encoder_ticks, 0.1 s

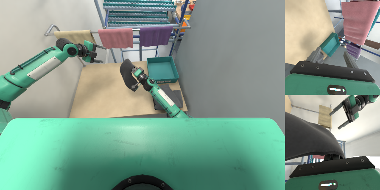R joints 16 7 -40 94 -56 6 -40, 617 103 412, 66 72 23, -43 11 90, 4. L joints 53 61 -57 106 73 -46 -88, 666 276 453, 58 -47 -67, 54 -39 74, 80. Torso joints 929. Base. Head 0 62. Camera 120 3 901, 47 0 -88, 0 -100 0
2235,2128,1591,3112,1416,2119,1595,4,2651,2739,1401,3252,2881,1520,1051,80,929,0,0,2048,2047,2754

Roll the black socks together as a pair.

2234,2126,1591,3112,1467,2118,1653,0,2651,2739,1401,3252,2881,1520,1051,80,929,0,0,2048,2047,2753
